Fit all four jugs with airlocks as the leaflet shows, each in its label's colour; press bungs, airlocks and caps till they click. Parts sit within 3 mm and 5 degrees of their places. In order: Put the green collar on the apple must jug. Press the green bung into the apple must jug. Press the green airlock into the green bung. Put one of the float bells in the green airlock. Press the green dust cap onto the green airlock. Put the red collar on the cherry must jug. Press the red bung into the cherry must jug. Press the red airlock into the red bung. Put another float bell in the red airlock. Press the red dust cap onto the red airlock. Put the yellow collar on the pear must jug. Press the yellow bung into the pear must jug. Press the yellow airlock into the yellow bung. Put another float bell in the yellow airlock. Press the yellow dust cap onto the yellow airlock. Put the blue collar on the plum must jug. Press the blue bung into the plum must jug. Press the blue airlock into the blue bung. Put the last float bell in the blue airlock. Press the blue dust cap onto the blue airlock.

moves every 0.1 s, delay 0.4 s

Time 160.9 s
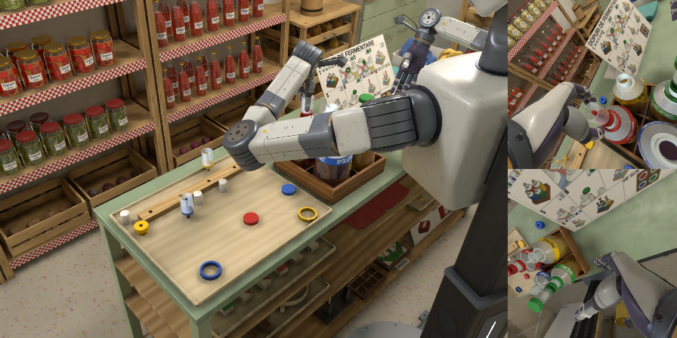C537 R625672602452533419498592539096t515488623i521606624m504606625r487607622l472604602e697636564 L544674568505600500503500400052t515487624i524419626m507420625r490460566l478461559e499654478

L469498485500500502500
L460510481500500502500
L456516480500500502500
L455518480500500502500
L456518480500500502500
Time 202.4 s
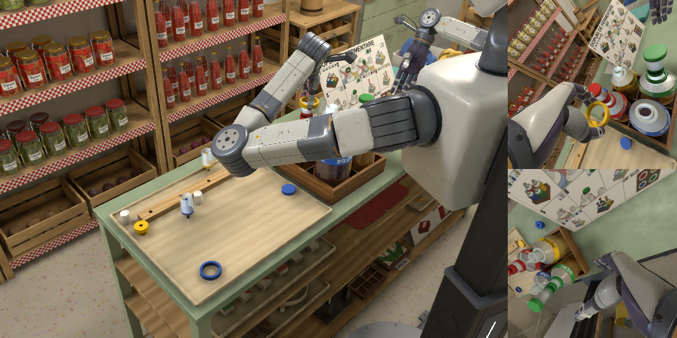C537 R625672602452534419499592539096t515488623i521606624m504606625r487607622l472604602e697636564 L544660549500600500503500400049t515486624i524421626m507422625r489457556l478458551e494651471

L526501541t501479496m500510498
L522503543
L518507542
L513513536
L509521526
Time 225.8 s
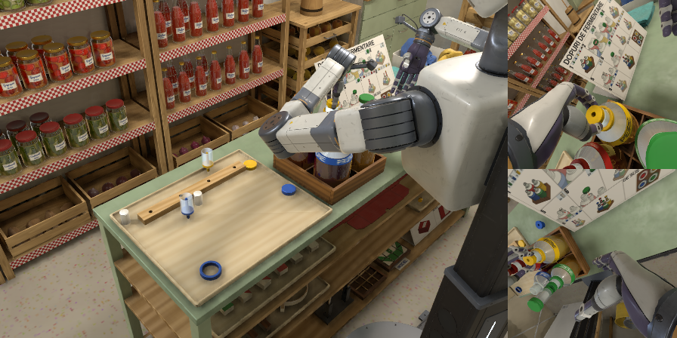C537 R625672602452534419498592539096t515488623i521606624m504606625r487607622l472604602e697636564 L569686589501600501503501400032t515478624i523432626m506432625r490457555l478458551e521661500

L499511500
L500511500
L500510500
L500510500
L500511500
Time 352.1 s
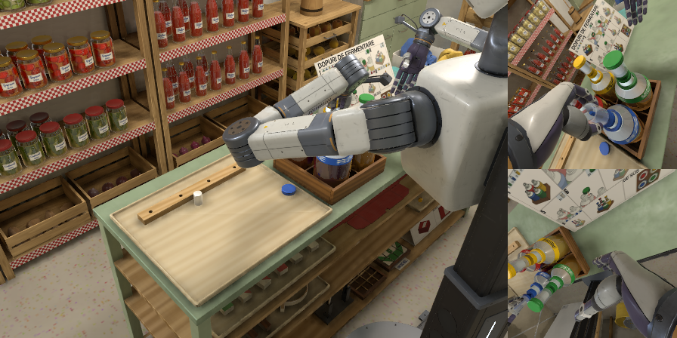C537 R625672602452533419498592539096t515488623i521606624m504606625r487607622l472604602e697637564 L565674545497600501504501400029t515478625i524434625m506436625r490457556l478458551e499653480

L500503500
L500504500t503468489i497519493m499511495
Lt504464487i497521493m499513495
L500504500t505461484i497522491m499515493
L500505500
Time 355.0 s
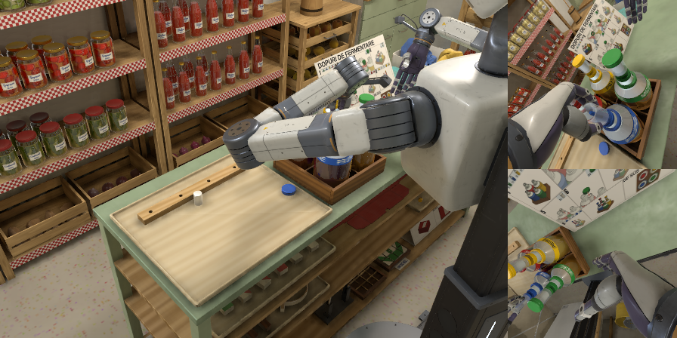C537 R625672602452533419498592539096t515488623i521606624m504606625r487607622l472604602e697637564 L565676545497600501504501400028t515478624i524434625m506436625r490457556l478458551e499654479

Li495523491
hold
hold
hold
L500500500
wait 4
L500500500
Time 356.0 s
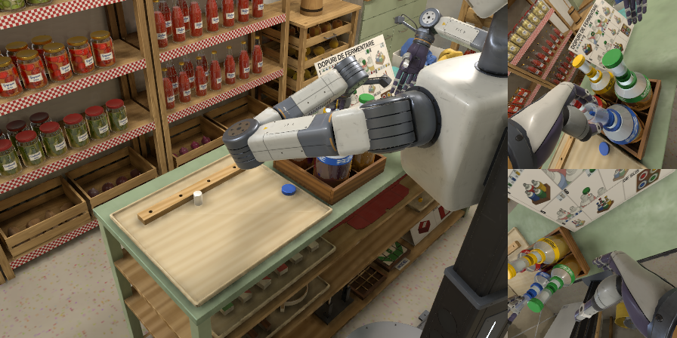C537 R625672602452533419499592539096t515488623i521606624m504606625r487607622l472604602e697637564 L565676545497600501503501400028t515478624i523434625m507436625r490457556l478458551e499654479

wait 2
Lt505463486i497522491
Lt502481496i499511497m500507498
Lt500501500i500499500m500499500
Lt500502500i500497500m500498500
Lt500504500i499496500m500496500
Lt500509500i500489500m500486500r500501502l500501502
Lt501510500i500488500m500483500r500503504l500501503
Lt501505500i500491500m500488500r500502506l501503504
Lm500496500r500501504l501501505
Lt500498500
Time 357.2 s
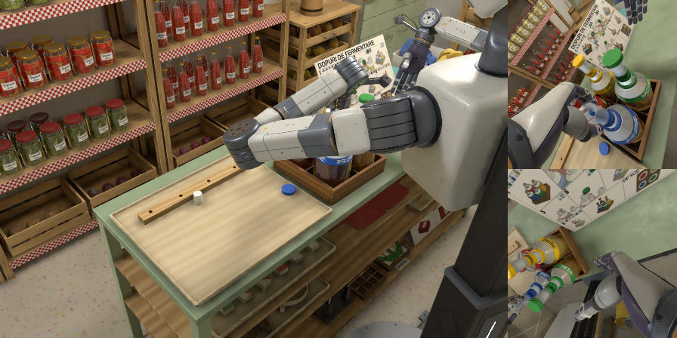C537 R625672602452533419498592539096t515488623i521606624m504606625r487607622l472604602e697637564 L565676545497600501504501400035t515482624i523430626m507433626r490457556l478458551e499654479

Lr500500502l500500503
Lr500500502
Lt500499500r500500502l500500502
Lr500500502
Lr500500502
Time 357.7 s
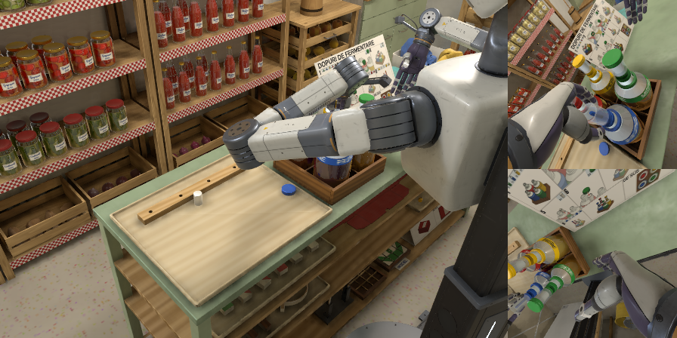C537 R625672602452533419498592539096t515488623i521606624m504606625r487607622l472604602e697637564 L565676545497600501504501400053t515488624i523420626m507419626r490459562l479460557e499654479

Lr500500502
L500498500
L500492500
L500483499
L500475499
L498472499
L490472497
L480477494500499499500
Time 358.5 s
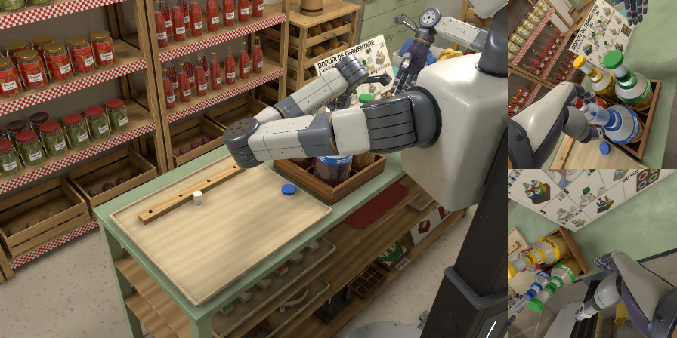C537 R625672602452533419498592539096t515488623i521606624m504606625r487607622l472604602e697637564 L565674545497600501504501400053t515487624i523420626m507419626r490460566l479460559e499653479

L467486490499498499500
L458496488499498498500
L454503487499497498500
L453507486500497499500
L454511487500497499500
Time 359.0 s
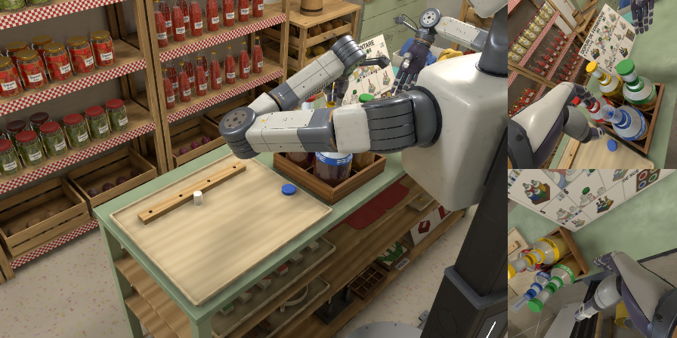C537 R625672602452533419498592539096t515488623i521606624m504606625r487607622l472604602e697637564 L560661543497600501504501400053t515487624i523420626m507419626r490460566l479460559e497647480

L456516489500497500500
L457520490500496500500
L458522490500496500500e495483455
L459522489500497500500
L459521489500497500500
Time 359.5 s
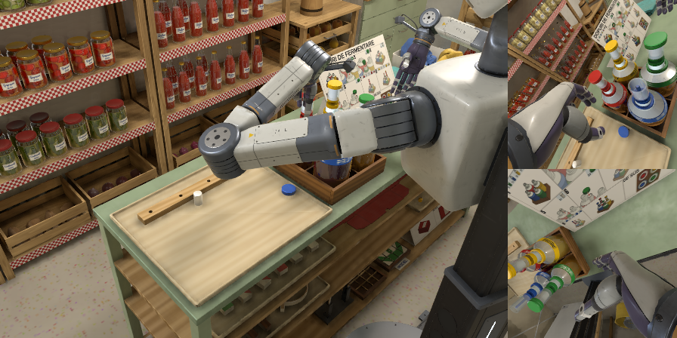C537 R625672602452533419498592539096t515488623i521606624m504606625r487607622l472604602e697637564 L537664537500600500509500400053t515487624i523420626m507419626r490460566l479460559e487643456

L460521489500496500500
L459522490500496500500
L459523489500497500500
L458523489501497500500
L457523489501496500500
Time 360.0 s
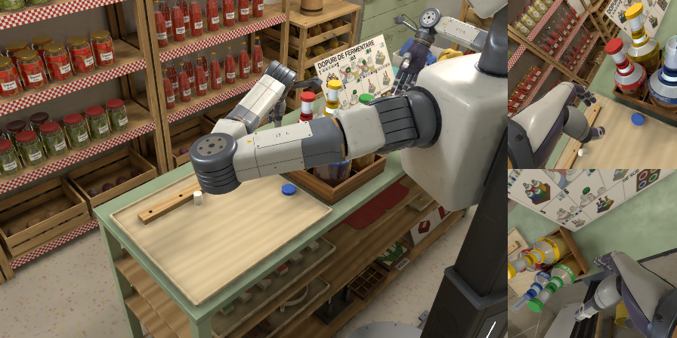C537 R625672602452533419498592539096t515488623i521606624m504606625r487607622l472604602e697637564 L515674532500600500515500401053t515487624i523420626m507419626r490460566l479460559e484635434

L459523490500496500500
L460524490500497500500
L462525491500498501500
L461526492500498501500
L461528492500498500500
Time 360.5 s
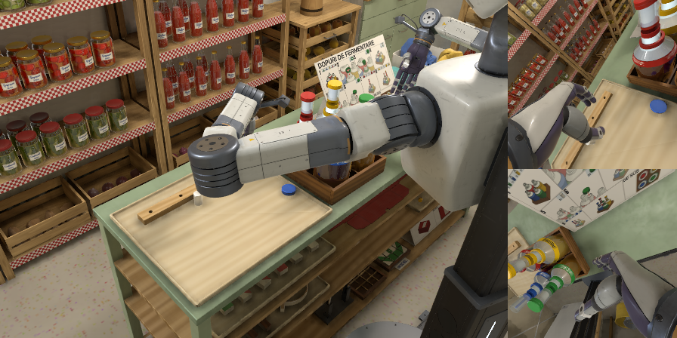C537 R625672602452533419498592539096t515488623i521606624m504606625r487607622l472604602e697637564 L494686527500600500521500402053t515487624i523420626m507419626r490460566l479460559e485628423

L460528492500498500500
L461528492500498500500
L465530493500498501500
L471532494500498501500
L480531496
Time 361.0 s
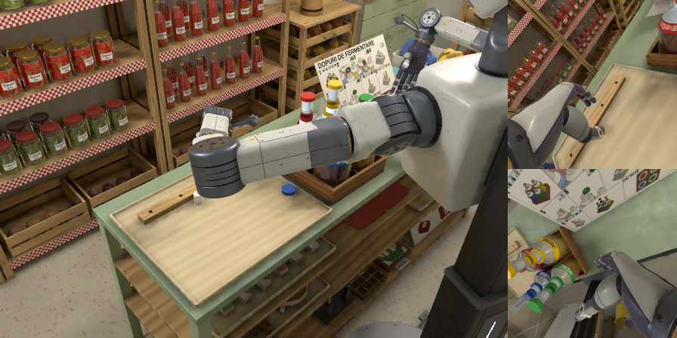C537 R625672602452533419498592539096t515488623i521606624m504606625r487607622l472604602e697637564 L474699523500600500525500403053t515487624i523420626m507419626r490460566l479460559e486627421

L489529498
L496524499
L499518499
L500509500
hold
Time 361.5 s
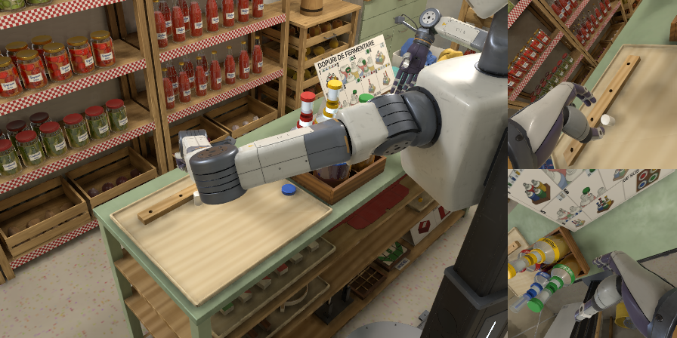C537 R625672602452534419499592539096t515488623i521606624m504606625r487607622l472604602e697637564 L460714521500600500527500404053t515487624i523420626m507419626r490460566l479460559e486634424

L500500500
hold
hold
L500503500
L500507500
L500510500
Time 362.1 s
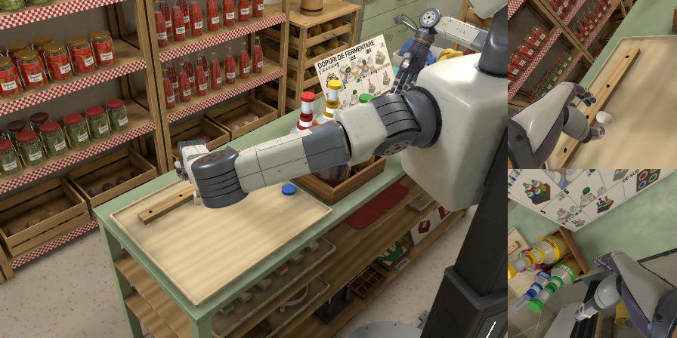C537 R625672602452533419498592539096t515488623i521606624m504606625r487607622l472604602e697637564 L459721520499600500527500404053t515487624i523420626m507419626r490460566l479460559e486638426

L499512500
L499512500
L500510500
L500507500
L500505500
L500503500
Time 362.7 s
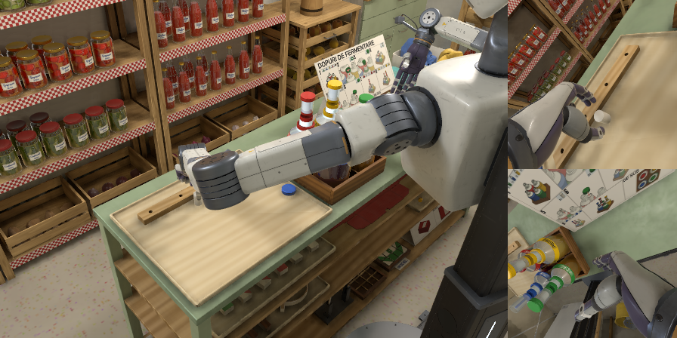C537 R625672602452533419498592539096t515488623i521606624m504606625r487607622l472604602e697637564 L459724520499600500527500404053t515487624i523420626m507419626r490460566l479460559e487640427

hold
hold
hold
Lt500495500i500505500m500506500
hold
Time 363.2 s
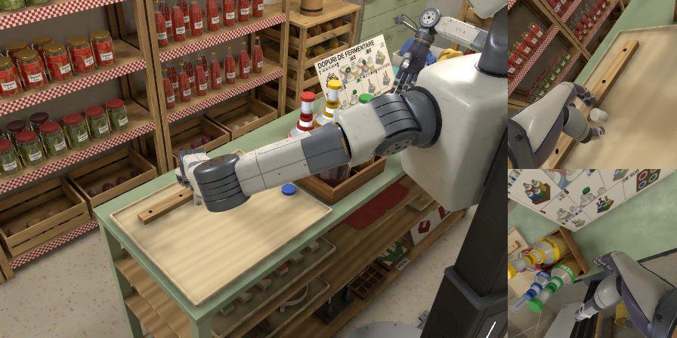C537 R625672602452533419498592539096t515488623i521606624m504606625r487607622l472604602e697637564 L459728520499600500527500404053t515487624i523420626m507419626r490460566l479460559e487642428

Lt500495500i500505500m500506500
Lt500496500i500505500m500506500
Lt500496500i500506500m500506500
Lt500496500i501506500m500506500
Lt499496500i500506500m500506500
Lt499495500i500506500m500506500
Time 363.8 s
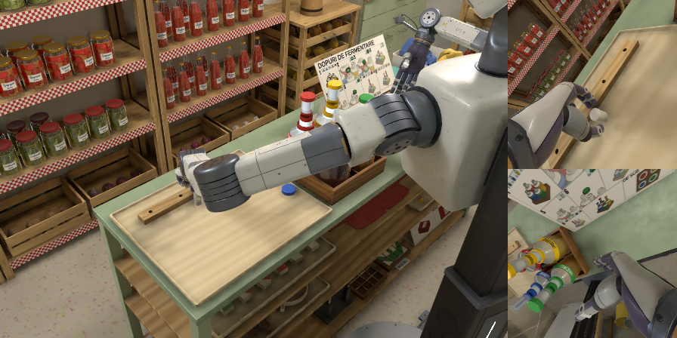C537 R625672602452533419498592539096t515488623i521606624m504606625r487607622l472604602e697637564 L459728520499600500527500404042t515482625i523425626m507425626r490460566l479460559e487642428

Lt500495500i500506500m500506500
Lt500495500i500506500m500506500
Lt500495500i500506500m500506500
Lt500497500m500506500
Li500503499m500502499
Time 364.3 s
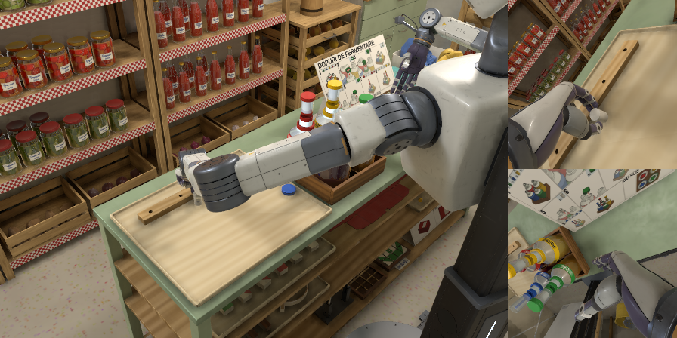C537 R625672602452533419498592539096t515488623i521606624m504606625r487607622l472604602e697637564 L459728520499600500527500404027t515476625i523434626m507435626r490460566l479460559e487642428

Lt501493498i499504498m500503498r500500499
Lt501488497i499505498m499504497r500500497l500500498
Lt501485496i499506498m499505497l501500497
Lt501487497r500500497
Lt502487497i499508498m500505498r500500497l501499498
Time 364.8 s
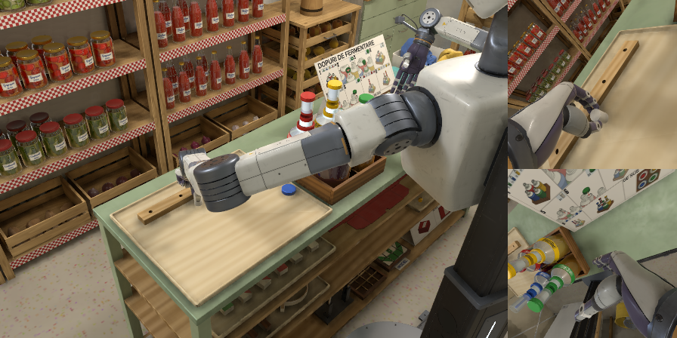C537 R625672602452533419498592539096t515488623i521606624m504606625r487607622l472604602e697637564 L459728520499600500527500404020t515474625i524439626m507440626r490460566l479460559e487642428

Ll500500498
L500499500r500500497l500500498
L500494500
L499486500r500499497l500499498
L499477500
L500470500
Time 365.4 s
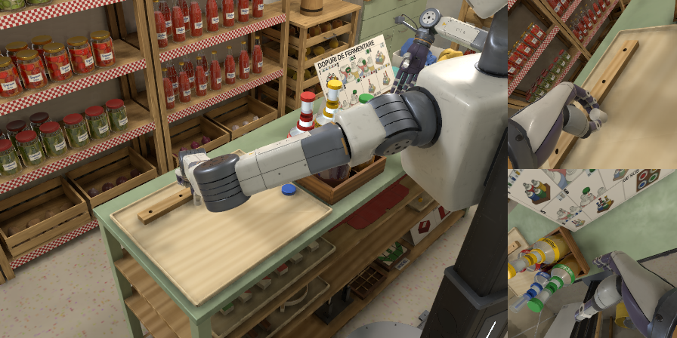C537 R625672602452533419498592539096t515488623i521606624m504606625r487607622l472604602e697637564 L459728520499600500527500404018t515472624i524438626m506441625r490459561l479460556e487642428

L500461500r500499498l500499498
L501454500
L503451501
L508454501m500504499r499499499
L519459502500501499500
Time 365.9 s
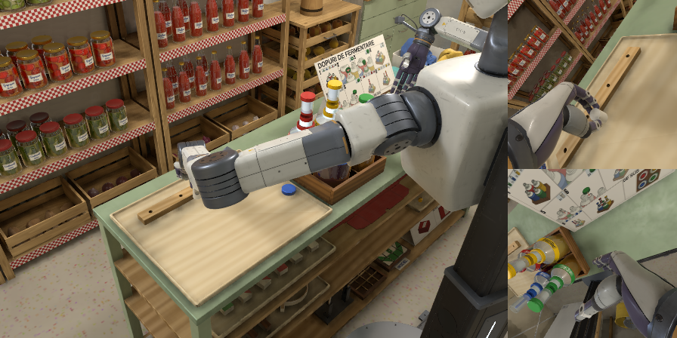C537 R625672602452533419498592539096t515488623i521606624m504606625r487607622l472604602e697637564 L459719520499600500528500404018t515472624i524439626m506441625r490459558l479459553e486637425

L529466503500502499500
L536469503500503499500
L538472503500503500500
L540472504500504500500
L540473506500504499500
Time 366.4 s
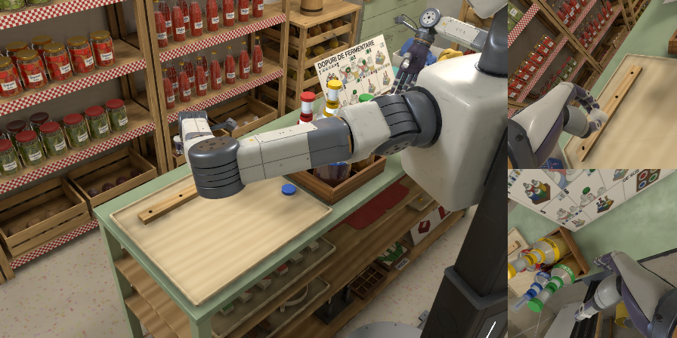C537 R625672602452533419498592539096t515488623i521606624m504606625r487607622l472604602e697637564 L462697521499600500527500404018t515472624i524438626m506441625r490458556l478458551e486626420

L540473507500503499500
L540473507500503499500
L542475507500503499500
L543477509500504500500
L543480510500504500500
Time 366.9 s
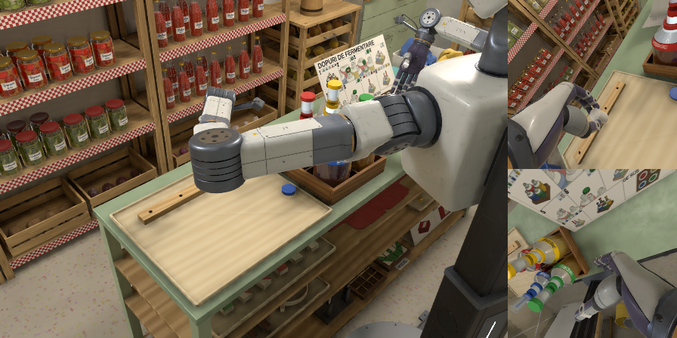C537 R625672602452533419498592539096t515488623i521606624m504606625r487607622l472604602e697637564 L481682522499600500522500402017t515472624i525438626m506441626r490458556l478458551e486620417

L543480511500503500500e495517523
L543479512500503499500
L543478513500503499500
L543479513500504500500i498509497
L543480513499503500500
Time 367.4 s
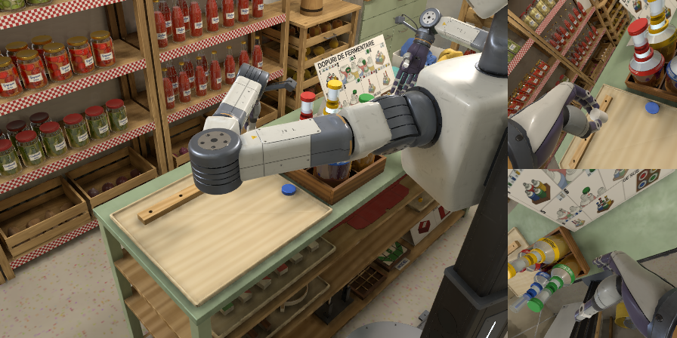C537 R625672602452533419498592539096t515488623i521606624m504606625r487607622l472604602e697637564 L502670526499600501516501401017t515472624i525438626m506441626r490458556l478458551e485624421

L542480512499503500500
L544479512500503500500
L545482511500503500500
L547485512500503499500
L547488513500503499500
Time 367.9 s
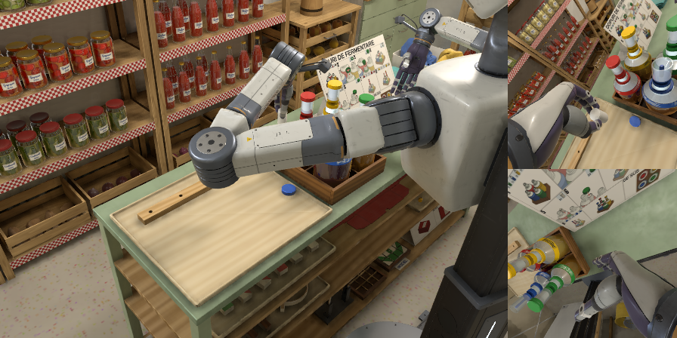C537 R625672602452534419498592539096t515488623i521606624m504606625r487607622l472604602e697637564 L524659531500600501511501401017t515472624i524439626m506441625r490458556l478458551e484635439

L547490515500503499500
L545496517
L541503518
L530512515500501500500
L517518510
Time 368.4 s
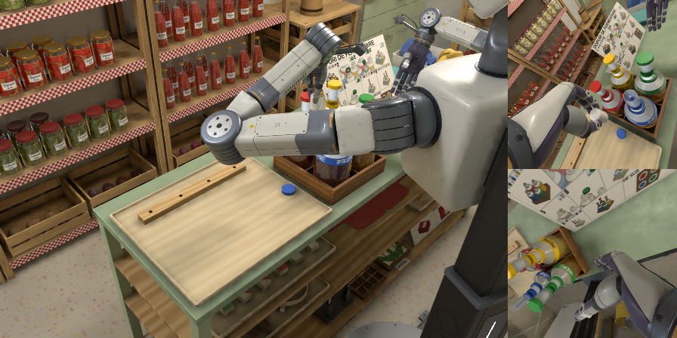C537 R625672602452534419499592539096t515488623i521606624m504606625r487607622l472604602e697637564 L547651537501600501506501400017t515472624i524439626m506441625r490458556l478458551e489640467

L506519504
L502516500500500499500
L500510499
hold
hold
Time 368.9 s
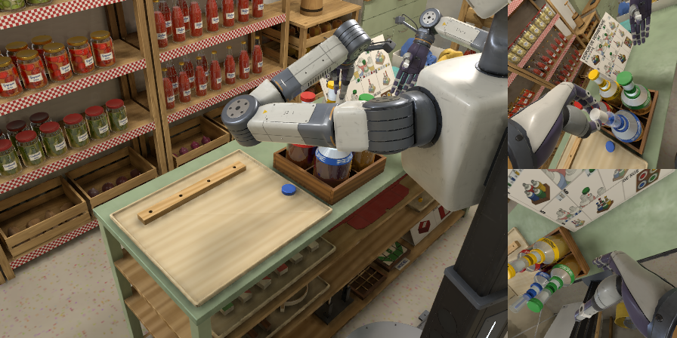C537 R625672602452533419498592539096t515488623i521606624m504606625r487607622l472604602e697637564 L565654544501600500504500400017t515472624i524439626m506441625r490458556l478458551e498643486

hold
hold
hold
L499501500
L498503501
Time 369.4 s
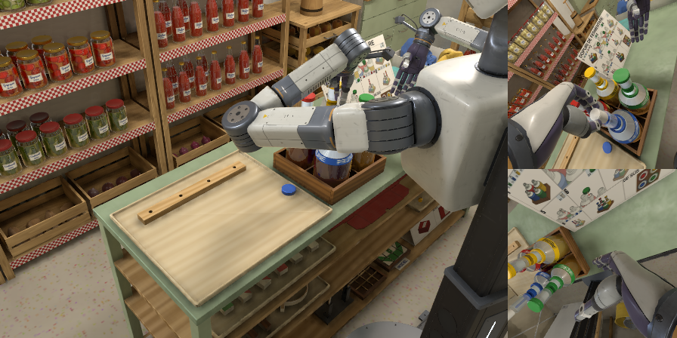C537 R625672602452533419498592539096t515488623i521606624m504606625r487607622l472604602e697637564 L565658544501600500504500400017t515472624i524439626m506441625r490458556l478458551e498646485

L498505501
L499506500
L499506500
L500506500
L500506500e498500496
L500506500
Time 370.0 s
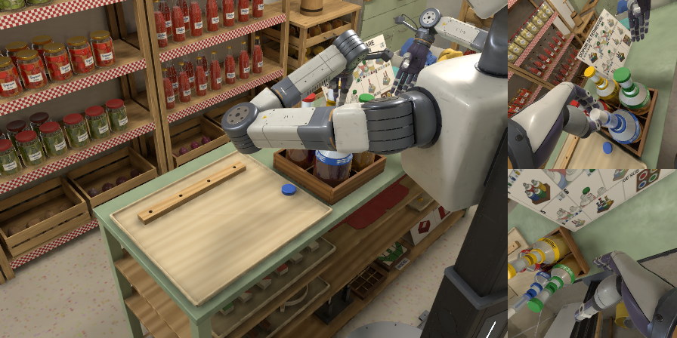C537 R625672602452533419498592539096t515488623i521606624m504606625r487607622l472604602e697637564 L565659545501600500504500400017t515472624i524439626m506441625r490458556l478458551e498646484

L500506499
L500506499t503487497m500503499
L500506499
L500505500
L500504500t502489497i498508497
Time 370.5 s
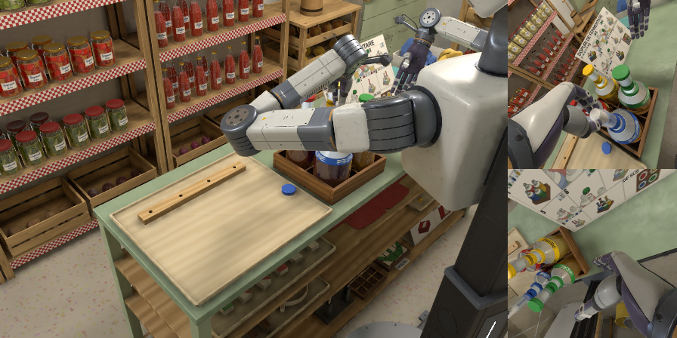C537 R625672602452533419498592539096t515488623i521606624m504606625r487607622l472604602e697636564 L565662545501600500504500400017t515472624i524439626m506441625r490458556l478458551e498647483

L500503501t502491498i498507498m500502499
hold
Lt501491498
hold
hold
